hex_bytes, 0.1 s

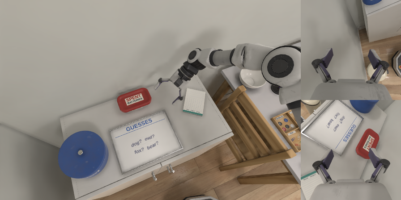R 66 705 363, -59 70 -40, -76 -31 57, 96. L -274 610 -393, -42 67 61, 90 39 19, 96. Camera 865, 1 90 44, 100 -1 0

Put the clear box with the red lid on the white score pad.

78F84C866748837949000800800800800800800000
